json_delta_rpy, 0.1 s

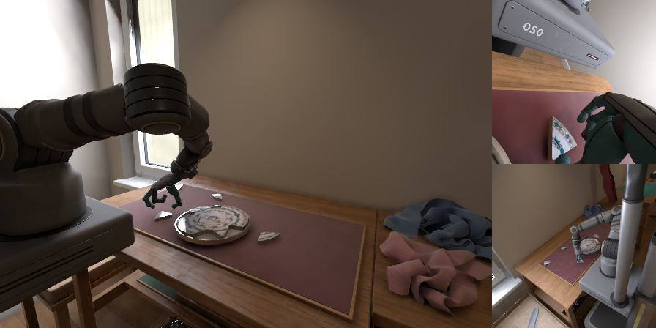R 324 -13 817, 0 0 -100, -57 82 0, 31, tips 13 10 91, 13 69 91, 5 36 62. Base. Camera -101 -534 1096, 85 49 -22, 50 -87 1

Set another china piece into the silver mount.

{}
